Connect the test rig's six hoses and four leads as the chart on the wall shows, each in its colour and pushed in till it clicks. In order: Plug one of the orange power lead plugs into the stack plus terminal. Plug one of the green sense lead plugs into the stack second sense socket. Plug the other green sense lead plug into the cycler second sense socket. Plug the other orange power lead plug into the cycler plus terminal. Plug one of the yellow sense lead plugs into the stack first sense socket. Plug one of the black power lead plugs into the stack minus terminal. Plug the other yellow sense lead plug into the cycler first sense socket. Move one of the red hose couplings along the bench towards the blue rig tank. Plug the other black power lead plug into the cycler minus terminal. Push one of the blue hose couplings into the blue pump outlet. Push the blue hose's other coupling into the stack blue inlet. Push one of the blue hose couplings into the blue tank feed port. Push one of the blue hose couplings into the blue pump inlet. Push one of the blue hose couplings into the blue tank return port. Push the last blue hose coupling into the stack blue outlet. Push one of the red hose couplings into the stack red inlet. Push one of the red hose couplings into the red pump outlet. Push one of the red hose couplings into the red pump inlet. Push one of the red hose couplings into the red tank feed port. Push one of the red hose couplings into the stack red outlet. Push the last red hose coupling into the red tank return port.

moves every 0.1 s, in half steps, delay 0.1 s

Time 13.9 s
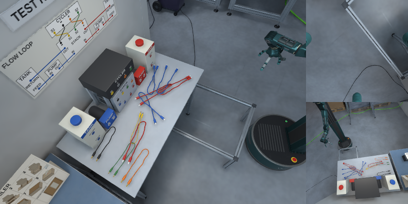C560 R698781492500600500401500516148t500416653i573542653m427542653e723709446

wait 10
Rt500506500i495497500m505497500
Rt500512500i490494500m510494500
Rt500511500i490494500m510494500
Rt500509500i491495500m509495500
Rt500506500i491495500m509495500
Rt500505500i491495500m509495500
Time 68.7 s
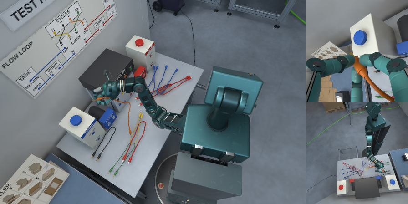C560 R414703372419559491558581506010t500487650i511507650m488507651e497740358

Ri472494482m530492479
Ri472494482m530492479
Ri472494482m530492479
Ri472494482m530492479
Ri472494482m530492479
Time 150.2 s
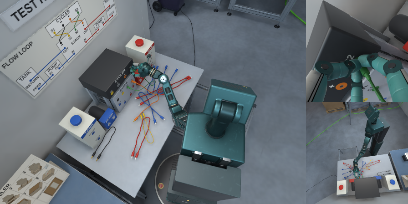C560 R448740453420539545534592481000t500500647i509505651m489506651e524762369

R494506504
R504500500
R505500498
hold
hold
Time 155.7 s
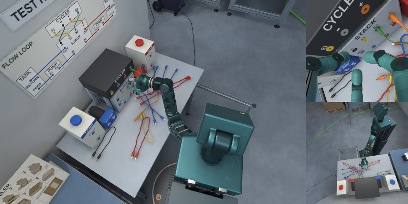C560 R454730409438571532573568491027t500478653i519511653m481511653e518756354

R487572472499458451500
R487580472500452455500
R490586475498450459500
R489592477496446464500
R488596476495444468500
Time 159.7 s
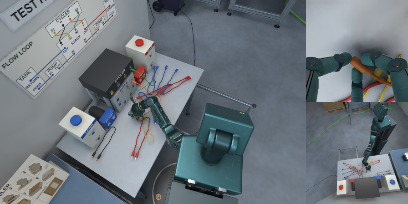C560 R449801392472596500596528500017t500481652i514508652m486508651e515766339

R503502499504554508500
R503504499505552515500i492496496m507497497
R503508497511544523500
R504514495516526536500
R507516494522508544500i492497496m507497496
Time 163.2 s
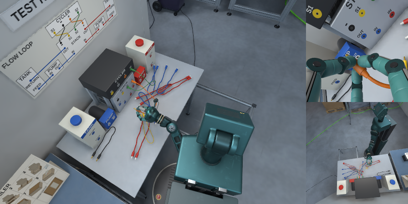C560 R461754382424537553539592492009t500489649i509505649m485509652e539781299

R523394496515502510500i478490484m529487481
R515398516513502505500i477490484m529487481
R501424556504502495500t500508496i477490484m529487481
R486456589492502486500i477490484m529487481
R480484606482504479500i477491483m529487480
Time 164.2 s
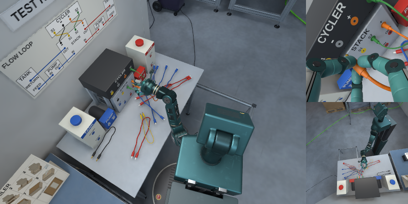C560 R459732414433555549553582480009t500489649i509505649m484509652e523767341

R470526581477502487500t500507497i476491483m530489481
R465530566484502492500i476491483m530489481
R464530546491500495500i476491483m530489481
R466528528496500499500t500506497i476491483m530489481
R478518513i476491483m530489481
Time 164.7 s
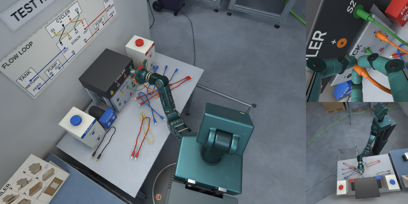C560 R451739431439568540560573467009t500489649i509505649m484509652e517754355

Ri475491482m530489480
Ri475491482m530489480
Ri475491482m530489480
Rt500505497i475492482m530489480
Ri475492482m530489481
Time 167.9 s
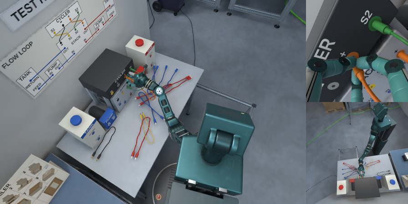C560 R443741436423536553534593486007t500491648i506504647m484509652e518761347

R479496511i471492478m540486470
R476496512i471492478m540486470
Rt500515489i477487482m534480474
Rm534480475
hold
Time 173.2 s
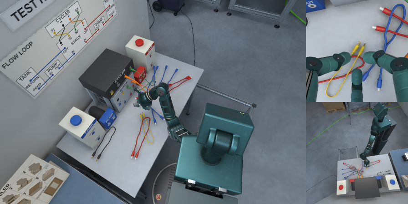C560 R464765394469593519590522538025t500480652i518510653m482510652e517760348

R499556497499494491500
R500528500
R500510500501500498500
hold
hold
hold
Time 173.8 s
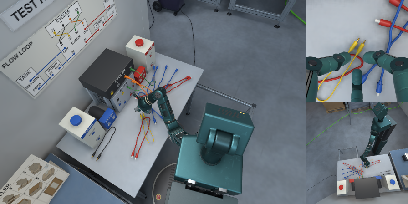C560 R464776394474595517589517542025t500480652i518510653m482510652e518764344

hold
Re502494494
R500500500e503488491
Re506484489
Re507484488
Re507480486
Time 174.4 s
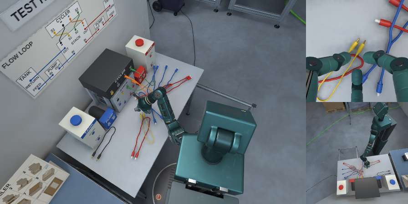C560 R464775394474595517589517542025t500480652i518510653m482510652e518761343

Re507476486
Re508472484
Re508470484
Re508468484
Re508468484
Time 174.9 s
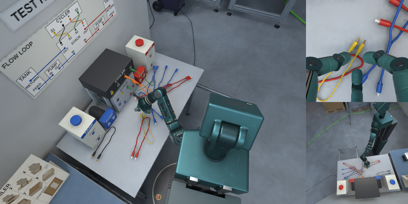C560 R464775394474595517589517542025t500480652i518510653m482510652e520755339

Re507466486
Re507466486
Re507466488
Re506466489
Re506466489
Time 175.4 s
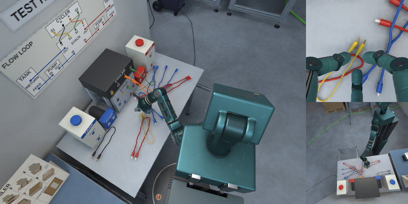C560 R464775394474595517589517542025t500480652i518510653m482510652e522746335

Re506464489
Re503468493
Re502474494
Re502478494
R500498500
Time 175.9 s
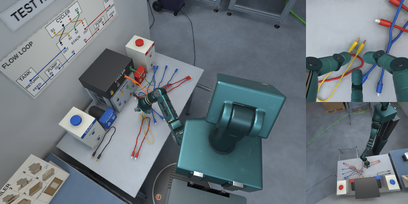C560 R464776394474595517589517542025t500480652i518510653m482510652e523737333

Re501488498
hold
hold
hold
hold
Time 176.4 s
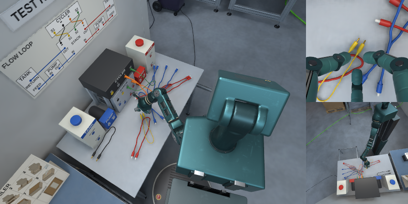C560 R464776394474595517589517542025t500480652i518510653m482510652e523734333

hold
R500498496 B502500500
R498498493 B504500500
R498500489 B506500500
R497500486 B507500500
R496500483 B509500500
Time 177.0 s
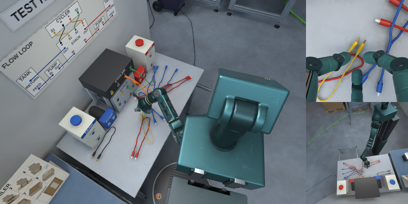C560 R464775394474595517589517542025t500480652i518510653m482510652e524735333

R493500478 B511500500
R493500474 B513500500
R493500474 B515500500
R493500472 B516500500
R492500469 B516500500
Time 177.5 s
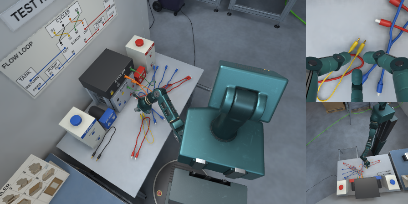C560 R464775394474595517589517542025t500480652i518510653m482510652e526737334

R492500469 B516500500
R493500467 B516500500
R493500467 B516500501
R492500469 B516500501
R491498471 B515500500
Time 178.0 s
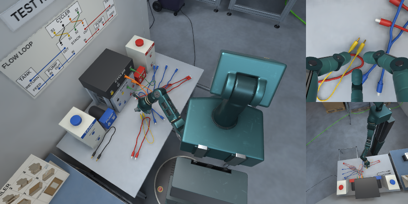C560 R464775393474595517589517542025t500480652i518510653m482510652e529739337

R493500474 B514500500
R494500476 B513500500
R495500479 B511500500
R496500482 B509500500
R497500484 B507500500
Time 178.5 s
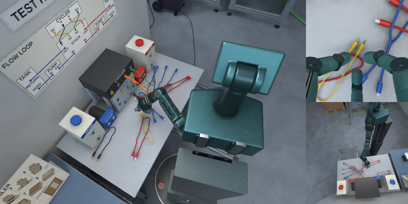C560 R464775394474595517589517542025t500480652i518510653m482510652e532741339

R495498490 B505500500
R498498495 B503500500
hold
R501500498
hold
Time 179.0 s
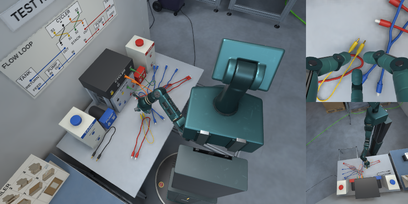C560 R464775394474595517589517542025t500480652i518510653m482510652e533741340

hold
hold
R497514501497490490500
R495530502497478480500
R492542504495466473500
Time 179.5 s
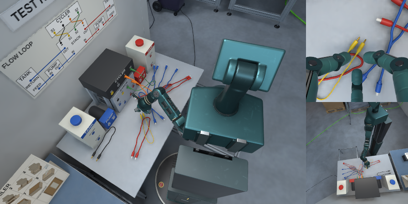C560 R464777394477596515588514546025t500480652i518510653m482510652e532741341

R491548501495462468500
R492540499496466471500
R496530499498474478500
R498516499499486487500
hold
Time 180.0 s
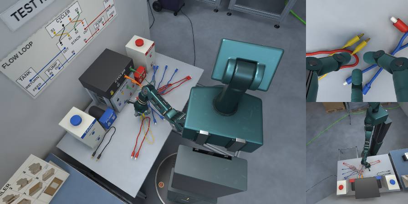C560 R462788394497600508573496569025t500480652i518510653m482510652e521735351

hold
hold
R498510512511496504500t500503500i497499500m502499500
R494520523523492506500t500505500i496497500m504498500
R492528533531486509500t500505500m504497500
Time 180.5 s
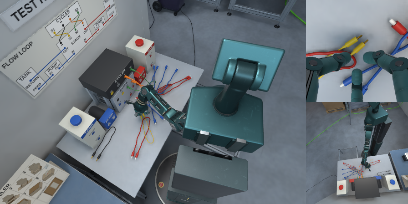C560 R462789395497599513571493570022t500481653i517510653m483510653e520734351

R491530537534484513500t500505500i495497500m505497500
R492534538534486513500t500505500i495497500m505497500
R492536533532488512500t500501499i498499499m502499499
R494536523522490508500t500507497i491495495m509495495
R498534512511494504500t500501500i499499500m502499500
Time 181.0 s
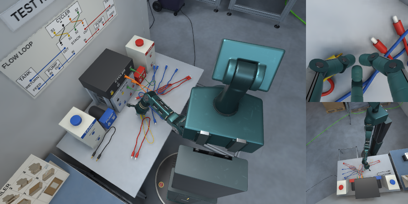C560 R459798405484591539563479574008t500488652i511506652m489506652e523737347

R500528506506498502500t500505498i493496497m506496497
R499524502t500509495i487493492m512493492
R501516498t500498501i502501501m498501501
Rt500493502i507504502m494504502
R500500500t500488502i511507502m489506502
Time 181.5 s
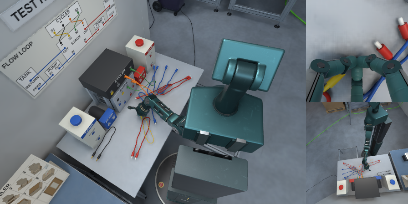C560 R459804406482589542562477575001t500491651i507504651m492504651e524737347

Rt500488501
Rt500489502
R500502500t500491502m497502501
Rt500492502m497502501
Rt500492502
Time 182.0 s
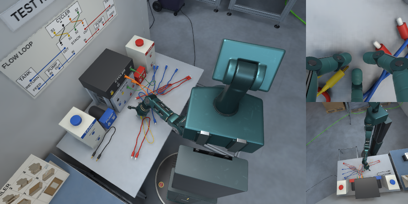C560 R459803406482589542562477575023t500481651i517510652m483510652e524737347

R500504500
R500504500t500495501i499499499m500500501
R499504502t500503499i494496497m506497497
Rt500508497i488493494m512493494
R499502502t500514495i483490491m517490490
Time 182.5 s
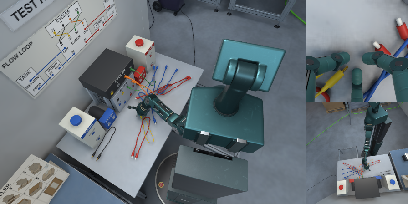C560 R459803407482589542562477575020t500480651i514508651m485509651e524737347

Ri488493493m513493493
R499498502t500493504i511506506m490506506
R500498500i512507506
R503498491
R508498479
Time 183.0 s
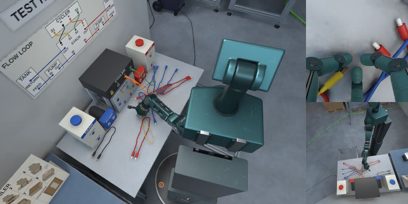C560 R459803407482589542562477575019t500481652i515509652m485509652e523737347

R512502473m498501500
R514502469t500498501
R514502469
R512502473
R506502483t500498501
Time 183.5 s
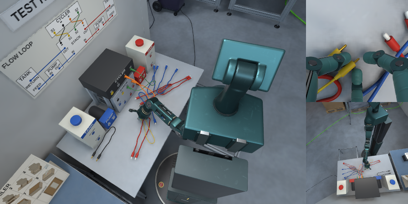C560 R462803400482589542562477575024t500480652i518510652m482510652e528740342

hold
hold
R500502500t500497501
R501502498498502499500
R503504493489508496500
R504504489478512492500
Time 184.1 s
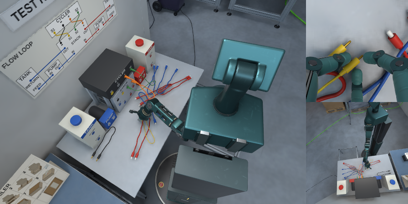C560 R462803398482589542563477575024t500480652i518510652m482510652e529740340

R502506494464510487500
R499508504457504484500t500496501
R498508506461502485500
R499508504468500488500
R500506500481500493500
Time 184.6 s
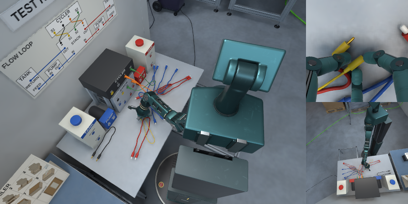C560 R463804397494599516566492575024t500480652i518510652m483510652e520734352

Rt500501501i501501501m502499501
R502508494500500500500t500509500m504498500
R501508496502500501500t500506499
R501510496502500501500t500507499m505497500
R501510496502500501500t500505500m504497500
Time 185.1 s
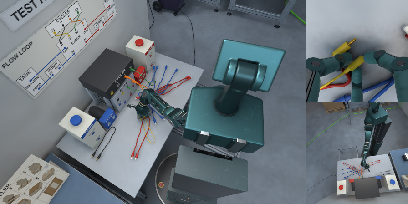C560 R463804397496599510566495575020t500483653i518511652m485509652e518732356

Rt500503499i498499499m503498498
Rt500505497i494496497m506497496
Ri492495496m507496495
R503508499503500499500t500506497i492495497
R503506497512500502500i493496498m507496497
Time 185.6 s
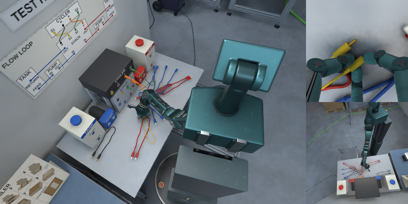C560 R462804397495599511566495575016t500486652i518510651m488507652e519733355

R504506495525500507500
R505506493538500512500
R505506491548500516500
R505506491551500517500
R505508493553500518500
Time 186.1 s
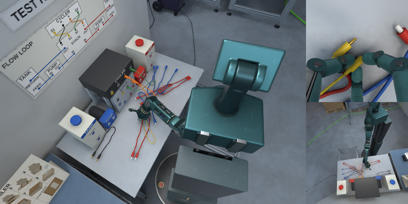C560 R463804396487592536567481572013t500487651i515508650m488507652e527740341

R502508494553500518500i499500500
R503508493551500517500
R504506495542500513500i497498499m507496496
R503506497531500509500
R501508498517500506500
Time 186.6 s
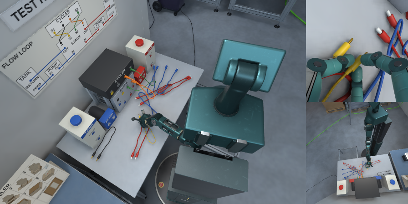C560 R463803395475566571571462559012t500486652i513508650m489507651e541744326

R500508500507498503500
hold
hold
hold
R500488489494502500500t500508496i494497497m509495495
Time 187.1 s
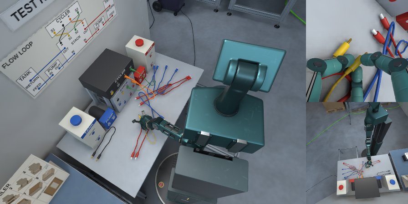C560 R463803395474559576572459556011t500486652i513508650m489506651e543744324

R499466474486504497500t500515493i486492492m517490490
R493444461484500496500t500520489i480488487m524486484
R492432452487496495500i480488486m524486483
R489428449489490496500
R485430449493486497500
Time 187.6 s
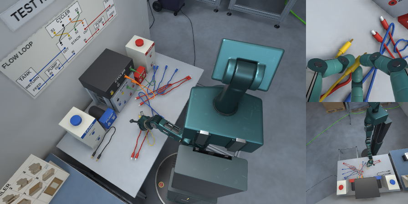C560 R462791386475568569570463561010t500487652i512507650m489506651e545744323

R480434450494482498500
R478434451496478499500
R477434453498476499500
R474434454500476500500
R472434455502476501500
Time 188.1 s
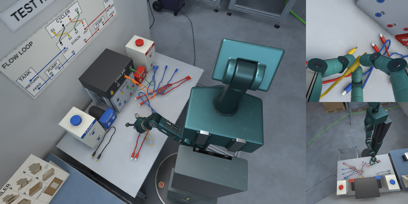C560 R457774372464571561557465574010t500487652i512507650m489506651e545744322

R471432457503476503500
R470432459505478504500t500518490i483490488m521488485
R469432463507480505500t500520488i481489486m523486483
R468430467508484507500t500517491i483490489m521488486
R467430469507484509500t500514493i488493492m516490490
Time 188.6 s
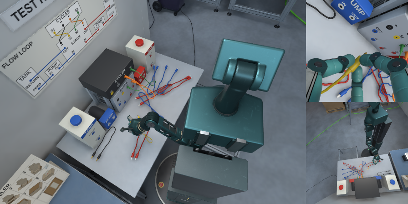C560 R449756361450567556542463583010t500487652i512507650m489506651e539744324

R466430470509486510500
R464428472511486510500
R463426473510488512500
R464428476510488512500
R465428474510488512500
